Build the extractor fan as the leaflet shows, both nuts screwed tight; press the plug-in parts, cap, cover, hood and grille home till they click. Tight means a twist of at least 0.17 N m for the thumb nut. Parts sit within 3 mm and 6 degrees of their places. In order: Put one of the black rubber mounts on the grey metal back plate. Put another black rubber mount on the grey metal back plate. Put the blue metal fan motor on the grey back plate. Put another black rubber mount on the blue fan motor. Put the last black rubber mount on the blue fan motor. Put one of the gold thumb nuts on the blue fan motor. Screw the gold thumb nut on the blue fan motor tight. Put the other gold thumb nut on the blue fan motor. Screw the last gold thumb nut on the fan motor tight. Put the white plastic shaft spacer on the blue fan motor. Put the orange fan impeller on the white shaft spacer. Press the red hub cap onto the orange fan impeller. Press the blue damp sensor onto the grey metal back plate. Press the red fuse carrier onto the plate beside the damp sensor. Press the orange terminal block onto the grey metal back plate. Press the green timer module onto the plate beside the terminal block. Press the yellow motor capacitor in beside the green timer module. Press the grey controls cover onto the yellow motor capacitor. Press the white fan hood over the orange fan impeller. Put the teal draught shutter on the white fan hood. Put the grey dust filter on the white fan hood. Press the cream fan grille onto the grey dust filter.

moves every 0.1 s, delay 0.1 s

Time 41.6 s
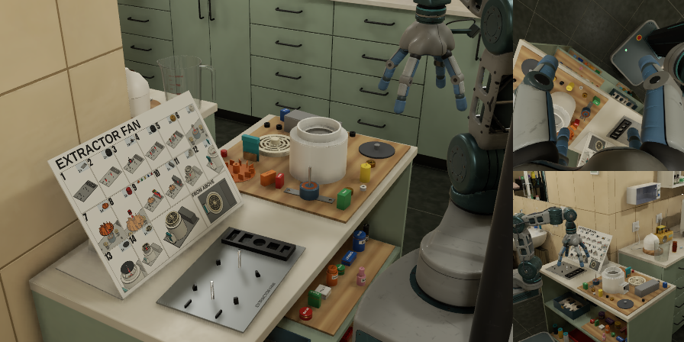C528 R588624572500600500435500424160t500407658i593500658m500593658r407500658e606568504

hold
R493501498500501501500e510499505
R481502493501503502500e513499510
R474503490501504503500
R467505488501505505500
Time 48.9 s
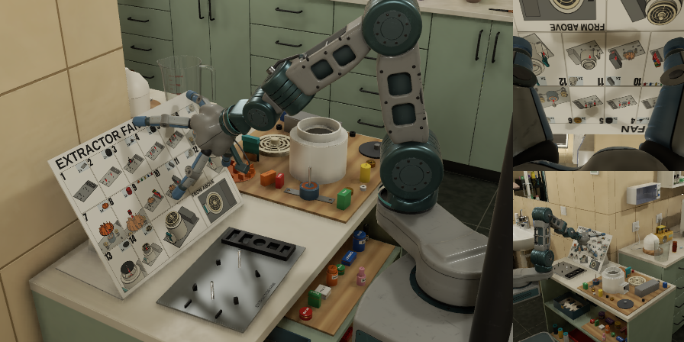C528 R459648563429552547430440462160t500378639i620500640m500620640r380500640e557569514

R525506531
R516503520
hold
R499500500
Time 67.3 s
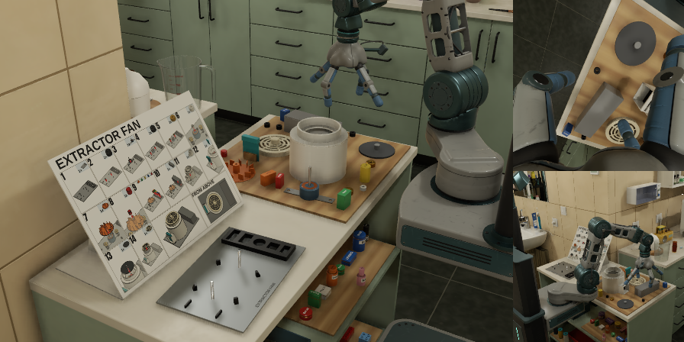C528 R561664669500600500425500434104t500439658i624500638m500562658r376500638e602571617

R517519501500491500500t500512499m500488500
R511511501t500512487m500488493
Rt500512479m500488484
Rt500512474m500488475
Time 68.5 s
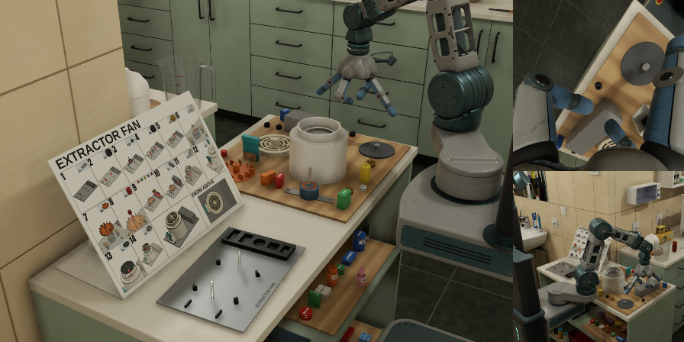C528 R568672670500600500433500425028t500478626i623500639m500525626r377500639e605572618

Rt500484520i492500507m500514520r507500507
Rt500463530i481500514m500541531r519500514
Rt500442524i474500516m500557526r526500516
Rt500450510i477500513m500550512r523500513
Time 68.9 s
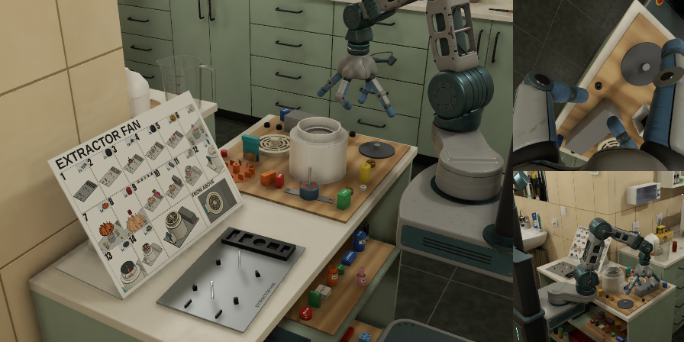C528 R568672670500600500434500425060t500460648i616500645m500539646r384500645e605572618

Rt500471500i486500507
Rt500487498m500517498
Rm500509498
Rt500497499
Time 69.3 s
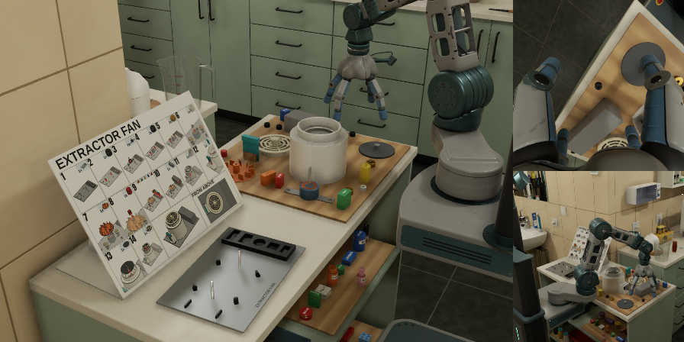C528 R568672670500600500434500425160t500410658i595500657m500589659r405500657e605572618

R499500500500499500500t500511499i487500500m500489499r512500500
R499501500500496500500t500512500r512500500
R499501500501493500500t500511500i489500500m500489500r511500500
R499501500501492500500t500511500i489500500m500489500r510500500
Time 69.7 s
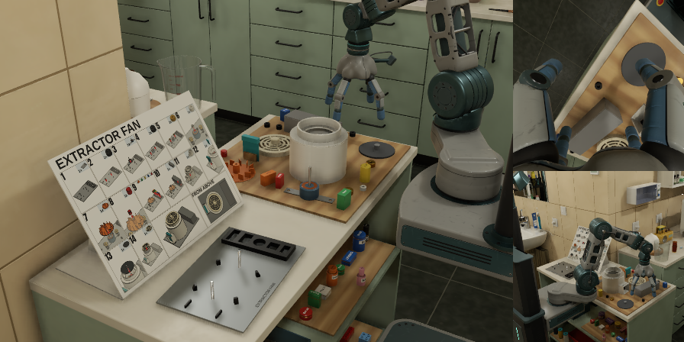C528 R568672670500600500436500424149t500416658i584500658m500584658r415500658e604572619

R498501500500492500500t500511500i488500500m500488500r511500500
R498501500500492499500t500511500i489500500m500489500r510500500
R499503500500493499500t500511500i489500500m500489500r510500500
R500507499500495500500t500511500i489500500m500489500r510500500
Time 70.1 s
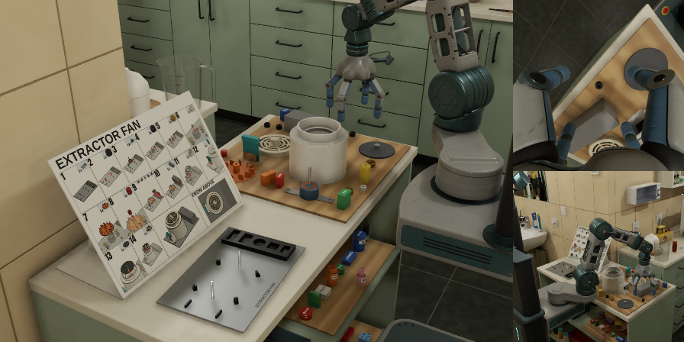C528 R567673670500600500445500416123t500430658i572500658m500571658r427500658e604572619

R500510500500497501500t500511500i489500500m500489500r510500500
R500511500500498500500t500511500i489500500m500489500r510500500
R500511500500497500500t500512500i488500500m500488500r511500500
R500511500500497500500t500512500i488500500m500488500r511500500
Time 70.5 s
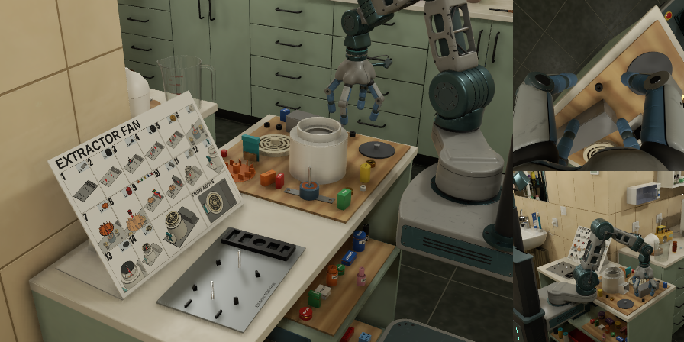C528 R567676670500600500450500413096t500444658i559500658m500559658r438500658e603573620

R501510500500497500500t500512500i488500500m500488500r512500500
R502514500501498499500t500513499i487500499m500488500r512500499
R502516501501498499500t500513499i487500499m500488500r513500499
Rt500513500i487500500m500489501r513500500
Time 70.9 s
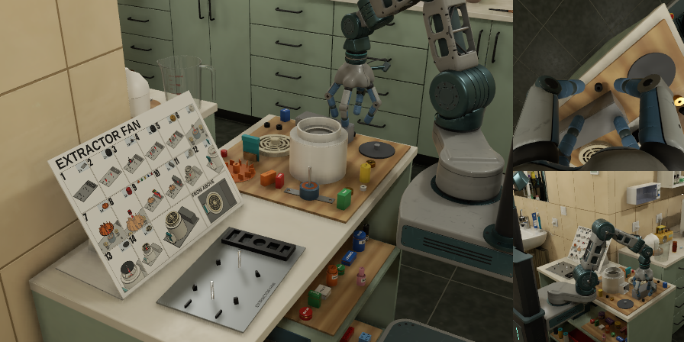C528 R566678669499600499455498411073t500459658i545500658m500552657r452500658e602574622

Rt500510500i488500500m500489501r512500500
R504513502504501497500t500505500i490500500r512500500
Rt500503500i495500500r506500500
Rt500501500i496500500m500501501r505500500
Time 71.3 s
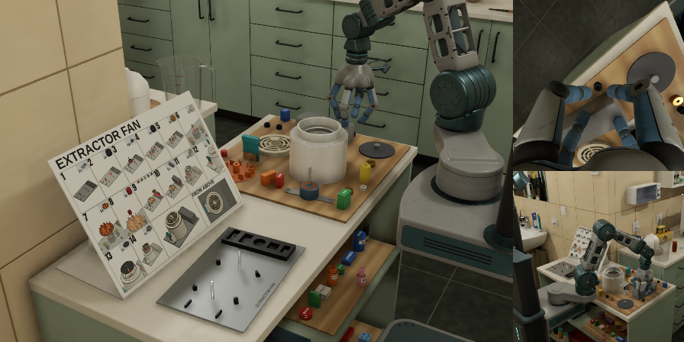C528 R566679669497600496456495411059t500473657i530500657m500551656r467500658e603574623

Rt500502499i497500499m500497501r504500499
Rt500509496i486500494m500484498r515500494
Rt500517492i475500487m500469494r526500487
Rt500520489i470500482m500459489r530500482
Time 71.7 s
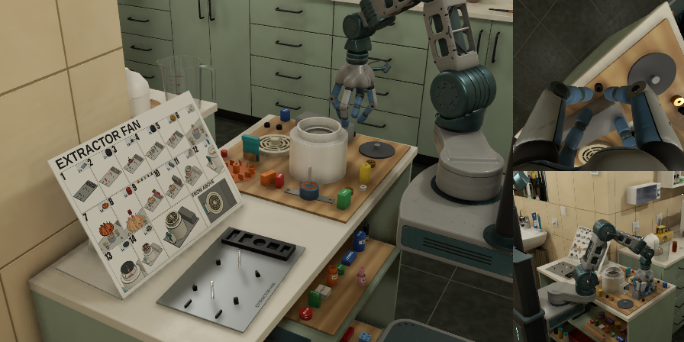C528 R566679670497600496455495411058t500476656i524500656m500553655r475500656e603574623

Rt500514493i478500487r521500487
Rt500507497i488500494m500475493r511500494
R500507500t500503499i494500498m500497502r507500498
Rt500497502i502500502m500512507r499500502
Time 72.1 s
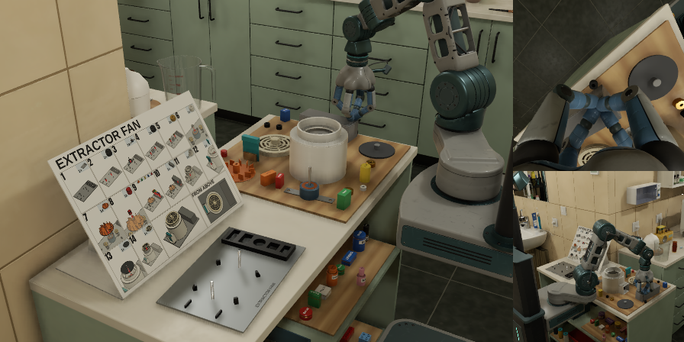C528 R567680670499600499455498411009t500488650i507500647m500516646r492500647e603574623

R501503501t500492504i510500506m500519509r491500506
R501498501t500496504i510500507m500522508r489500507
R501493500t500489505i520500509m500507509r481500509
R500489499i520500508m500504508r481500508
